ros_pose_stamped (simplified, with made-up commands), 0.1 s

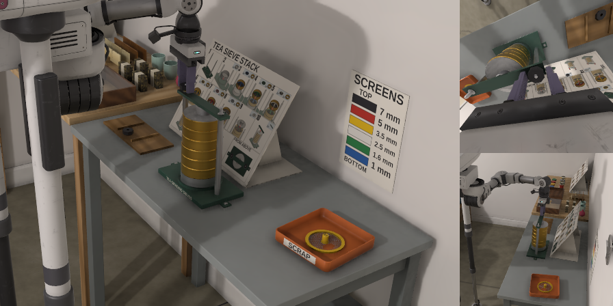R 650 199 254, 0 0 -100, 15 99 0, 39. Base. Camera -330 -1236 959, 55 70 -46, 80 -60 5
pose: {position: {x: 0.6496, y: 0.1995, z: 0.2542}, orientation: {x: -0.075, y: -0.997, z: 0.000, w: 0.000}}
gripper: {position: 0.0387}
base: {forward: 0.0000, left: 0.0000, turn_left: 0.000}

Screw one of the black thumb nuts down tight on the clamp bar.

pose: {position: {x: 0.6486, y: 0.1995, z: 0.2542}, orientation: {x: 0.026, y: -1.000, z: 0.000, w: 0.000}}
base: {forward: -0.0001, left: -0.0002, turn_left: 0.000}
